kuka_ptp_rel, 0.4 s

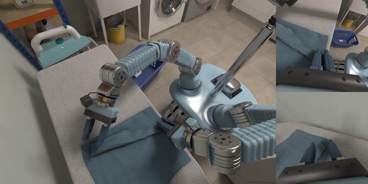R joints -19 41 1 42 2 48 155, 750 -26 934, 70 49 -52, 57 -82 -1, 43. L joints -8 13 8 82 25 70 109, 511 47 901, 14 -75 -65, -98 -18 0, 12. Torso joints 255. Camera 679 154 1424, -26 -44 -86, -84 54 -2

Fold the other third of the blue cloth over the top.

R: PTP_REL {A1 0.31, A2 1.65, A3 -0.70, A4 -1.70, A5 0.01, A6 -0.27, A7 1.16}
R: GRIP(33.2)
L: PTP_REL {A1 -1.46, A2 -0.50, A3 -0.16, A4 -0.64, A5 -1.21, A6 -1.49, A7 3.85}
L: GRIP(31.2)
